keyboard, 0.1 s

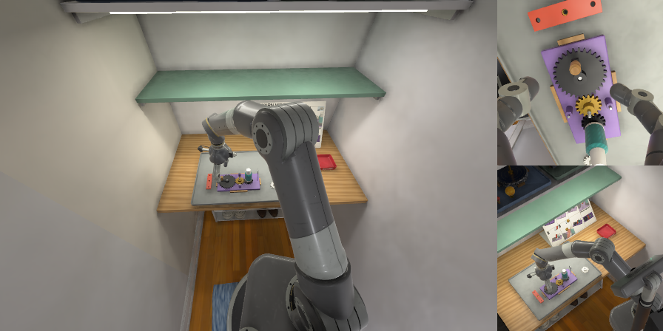R -136 667 545, -2 100 1, 25 -1 97, 82, tips 0 -60 176, 30 124 158, 0 45 176, -30 121 160. Base. Camera 786, 0 75 66, 100 0 0

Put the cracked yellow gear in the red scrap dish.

> d17 e3 x19 thumb 0 3 0 middle 0 -5 -4
